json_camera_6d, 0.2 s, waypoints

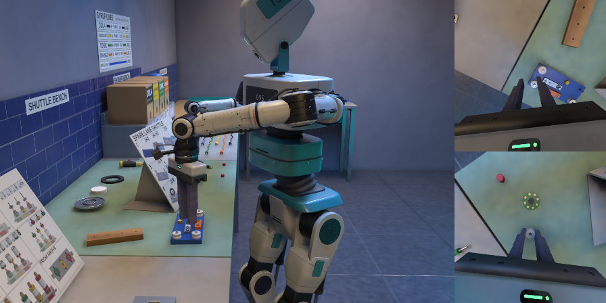R -160 50 2058, 0 97 24, -61 20 -77, 25. L -110 185 1228, 0 97 25, -60 -20 78, 34. Base. Camera 565, -1 -97 -24
{"right": {"position": [-0.160, 0.050, 2.058], "rotation": [0.795, 0.144, -0.590, -0.607, 0.195, -0.770], "gripper": 0.025}, "left": {"position": [-0.110, 0.185, 1.228], "rotation": [-0.801, 0.151, -0.579, -0.598, -0.195, 0.777], "gripper": 0.034}, "base": [0.000, 0.000, 0.000]}

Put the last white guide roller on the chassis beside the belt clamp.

{"right": {"position": [-0.161, 0.028, 2.051], "rotation": [0.795, 0.143, -0.590, -0.607, 0.196, -0.770], "gripper": 0.000}, "left": {"position": [-0.111, 0.185, 1.228], "rotation": [-0.801, 0.151, -0.579, -0.598, -0.194, 0.777], "gripper": 0.034}, "base": [0.000, 0.000, 0.000]}
